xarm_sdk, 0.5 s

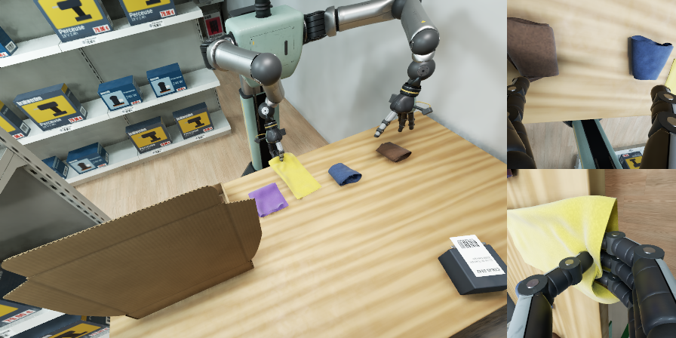R 388 -93 17, 59 0 -80, -80 0 -59, 0, tips 0 -7 142, 23 5 145, 0 10 146, -23 6 145. L 582 301 166, 12 -27 -95, 11 -95 29, 126, tips 0 75 145, 23 -102 129, 0 -74 147, -23 -102 129. Base. Camera 1082 -391 805, -65 15 -74, 35 93 -12
right.set_servo_cartesian([388.2, -92.8, 16.6, -143.6, 0.0, -90.1])
right.set_gripper_position(0)
right.move_thumb(0.0, -7.2, 142.1)
right.move_index(23.0, 5.2, 144.9)
right.move_middle(0.0, 9.9, 146.1)
right.move_ring(-23.0, 5.9, 145.0)
left.set_servo_cartesian([581.8, 300.9, 166.1, 163.2, -5.0, 8.2])
left.set_gripper_position(850)
left.move_thumb(0.0, 75.4, 145.2)
left.move_index(23.0, -102.4, 129.3)
left.move_middle(0.0, -74.0, 146.7)
left.move_ring(-23.0, -102.4, 129.3)
base.move(0.0, 0.0, 0.0)

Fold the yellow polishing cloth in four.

right.set_servo_cartesian([387.1, -94.3, 16.3, -143.6, 0.0, -90.1])
right.move_thumb(0.0, -2.6, 140.1)
right.move_index(23.0, 5.0, 144.9)
right.move_middle(0.0, 5.0, 144.8)
right.move_ring(-23.0, 4.5, 144.0)
left.set_servo_cartesian([581.5, 300.8, 166.2, 163.2, -5.0, 8.2])
left.move_thumb(0.0, 74.7, 145.3)
left.move_index(23.0, -102.3, 129.4)
left.move_middle(0.0, -73.7, 146.9)
left.move_ring(-23.0, -102.3, 129.4)
